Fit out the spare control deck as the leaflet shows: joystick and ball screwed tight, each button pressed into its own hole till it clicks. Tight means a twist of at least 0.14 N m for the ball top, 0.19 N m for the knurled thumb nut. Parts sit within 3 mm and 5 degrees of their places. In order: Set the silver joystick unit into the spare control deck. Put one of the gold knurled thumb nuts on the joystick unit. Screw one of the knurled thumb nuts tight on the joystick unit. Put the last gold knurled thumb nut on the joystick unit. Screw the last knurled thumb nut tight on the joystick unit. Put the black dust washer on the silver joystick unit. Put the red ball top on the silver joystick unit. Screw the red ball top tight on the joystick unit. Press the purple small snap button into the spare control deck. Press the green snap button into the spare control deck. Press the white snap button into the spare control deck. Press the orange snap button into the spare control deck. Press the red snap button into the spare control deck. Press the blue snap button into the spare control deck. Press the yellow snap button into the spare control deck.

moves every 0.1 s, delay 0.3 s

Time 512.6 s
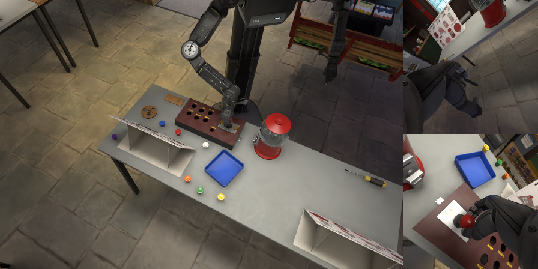C558 R535794459518593533456538419029t512518605i519560605m505559605r491534548l482535543e483718511 L683786529500600500515500599033t513492592i513430593m505463562r492466555l482467550e695700612

R503500499500434500500t501499500i500503500m500503500
R504500500500424500500t500498500m500503500e493483493
R504500501500420500500
R504499502499419500500r500500501
R504499503499418500500m500501500r501498502l500500502
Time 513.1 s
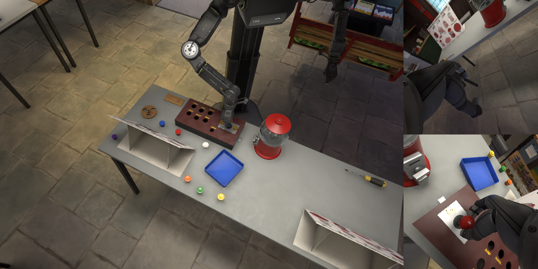C558 R536794459507593537482538409035t512515605i520563605m505562605r491534548l482534544e483716510 L683786529500600500515500599033t513492592i513430593m505463562r492466555l482467550e695700612

R503499504499418499500i500501500r500499505l500499503
R502499504500418499500r500500504
R501499505500418499500r500500503l501498503
R501499505500418500500r500500502
R500499505500419500500t501500500r500500502l501499502
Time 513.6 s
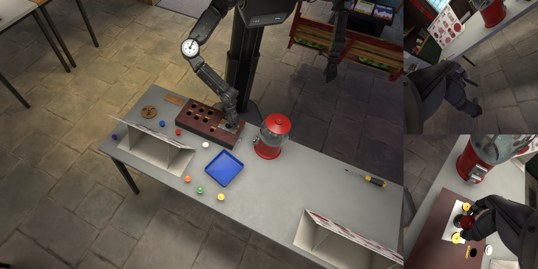C558 R536794460471593524571538440038t512514605i520564605m505564605r492533551l481533546e482711506 L683786529500600500515500599033t513492592i513430593m505463562r492466555l482467550e695700612

R499499505500419500500e514496486
R498499505501419500500e515496486
R497499505501418500500r500501501l500501501e515496486
R497499504501422500500t500503500i500498500m500497500e513496489
R497499503501444500500t500505500i500496500m500495500l500501501
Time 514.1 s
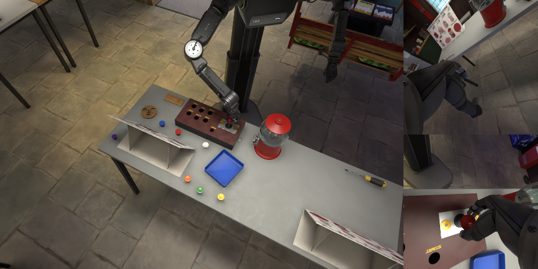C558 R536794460465592485586538534038t513514605i520564605m505565605r492533554l482532549e486709502 L683786529500600500515500599033t513492592i513430593m505463562r492466555l482467550e695700612

R498499501501474500500t500505500i500496500
R501499500500513500500i500499500m500499500
R502499499500545500500t500507499i500498500m500498499r500500499l500500499
R503500498500566500500t500512497i500496499m500495498r500500497l500500498
R502500497500576499500t501514496i499494499m500494498e489502509
